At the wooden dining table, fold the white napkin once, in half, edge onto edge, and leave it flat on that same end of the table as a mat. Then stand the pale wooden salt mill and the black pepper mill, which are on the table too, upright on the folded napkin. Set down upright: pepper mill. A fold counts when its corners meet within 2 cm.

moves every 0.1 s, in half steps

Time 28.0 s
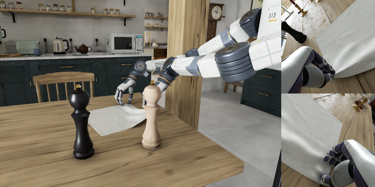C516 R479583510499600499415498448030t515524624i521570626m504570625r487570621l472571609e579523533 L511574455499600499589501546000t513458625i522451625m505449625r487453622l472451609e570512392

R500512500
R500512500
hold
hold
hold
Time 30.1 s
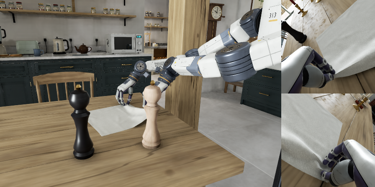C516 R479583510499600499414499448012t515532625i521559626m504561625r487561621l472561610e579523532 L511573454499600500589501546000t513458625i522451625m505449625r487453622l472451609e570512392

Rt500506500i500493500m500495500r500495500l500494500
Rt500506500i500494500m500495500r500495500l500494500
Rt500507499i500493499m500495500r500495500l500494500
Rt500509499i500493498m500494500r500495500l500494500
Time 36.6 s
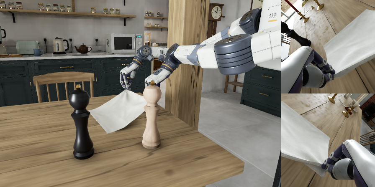C516 R483557511495600499412495452000t513551622i521548625m501551627r487547622l473549610e585515544 L514557456498600501591501540000t513458624i522451625m505449625r487453622l472451609e566505386

R527386510496510505500 L519386508502512501500e476428478
R529384511498510506500 L520386507502512501500e475408480
R529384511498508506500 L520388507502512501500e480402480
R527384510498510506500 L520386507502512501500e486396482
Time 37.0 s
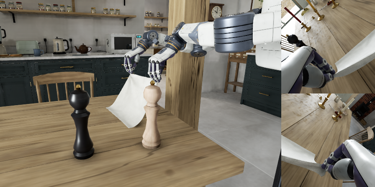C516 R488535513490600498410490459000t513551622i521548625m501551627r487547622l473549610e590506552 L518534457497600502594502533000t513458624i522451625m505449625r487453622l472451609e561489382

R527384510496510505500e508474516 L519386508502512501500e491394489
R526388509498510506500e514456522 L517390507502512501500e498386489
R520398507498508506500 L509398504502510501500e505396489
R506416502498508506500 L500418497502510501500e506426485
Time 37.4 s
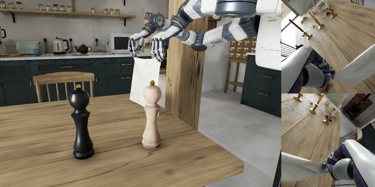C516 R493513515486599497407486465000t513551622i521548625m501551627r487547622l473549610e593498556 L521513459495600504597503525000t513458624i522451625m505449625r487453622l472451609e561467380

R483466490 L478468486
R456514478 L455514477
R443550474 L441548472
R439556471 L440556474
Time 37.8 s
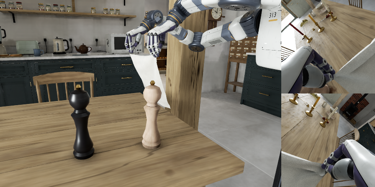C516 R489510513485599496407484467000t513551622i521548625m501551627r487547622l473549610e586500552 L516510456496600504597503523000t513458624i522451625m505449625r487453622l472451609e560466377

R441560472501500498500 L441560472
R442564471 L442564471500498500500
R442568471501500498500 L441568470
R439570471501500498500 L439570471500498500500
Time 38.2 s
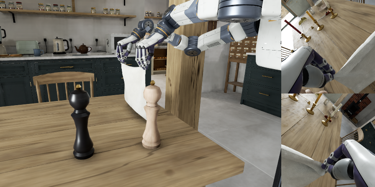C516 R476524506486599497407486466000t513551622i521548625m501551627r487547622l473549610e578506543 L503524450496600504597503523000t513458624i522451625m505449625r487453622l472451609e560474375

R438570470500500497500 L439570471500498500500
R439570471 L441570472500498500500
R441568472501500498500 L441570472500498500500e502550514
R441570472 L441570472499498502500e505560521
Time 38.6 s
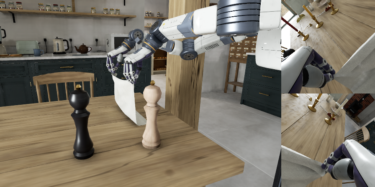C516 R464538501488599497407488466000t513551622i521548625m501551627r487547622l473549610e569510532 L491538444497600504597502525000t513458624i522451625m505449625r487453622l472451609e560483377

R441570470501500498500 L439570471499496502500
R439570471501500498500 L442572471
R445572473501498498500 L447572474498498499500
R460574481502498497500 L461574482498498499500
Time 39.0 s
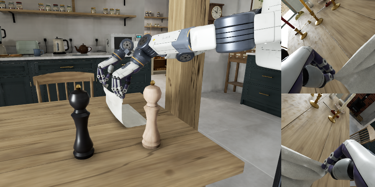C516 R452551495490599497407490466000t513551622i521548625m501552627r487547622l473549610e560510517 L480552438498600503596502526000t513458624i522451625m505449625r487453622l472451609e562492383

R500568500502500497500 L502566501498496499500
R542556523502500497500 L545556523499494502500
R571548539501500496500 L572548537499494502500
R575540537501498496500 L575542539498496499500
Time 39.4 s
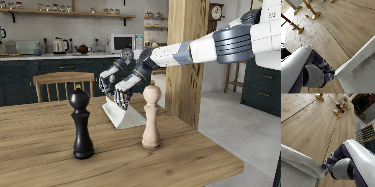C516 R456563497493600499407493465000t513551622i521548625m501552627r487547622l473549610e564516519 L483563440498600502596501529000t513458624i522451625m505449625r487453622l472451609e564499385

R562534530501498496500 L561534532498496499500
R546530521501500496500 L546528521
R525516510 L526516511500498497500
R511506505500500497500
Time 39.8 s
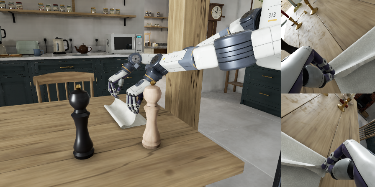C516 R467569502496600499407496465000t513551622i521548625m501552627r487547622l473549610e572520527 L495570446498600501595501531000t513458624i522451625m505449625r487453622l472451609e565503385

hold
L498500499500500500500
hold
L500500500
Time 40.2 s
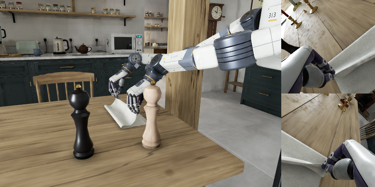C516 R468569503496600499407496464000t513551622i521548625m501552627r487547622l473549610e572520527 L495569446499600501595500531000t513458624i522451625m505449625r487453622l472451609e565503385

hold
hold
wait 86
R513506507 L513506507e503512500
R528512513501498498500e522502528 L526512511500498500500e507524500
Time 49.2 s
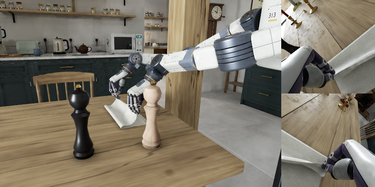C516 R468569503496600499407496464000t513551622i521548625m501552627r487547622l473549610e572520528 L495570446499600501595501531000t513458624i522451625m505449625r487453622l472451609e565504385

R545518523501496498500 L542518518e512536501
R552520527500496497500 L548520522498496499500
R556524528501496496500 L551524522498496499500
R549524525501496496500 L546524521498496499500
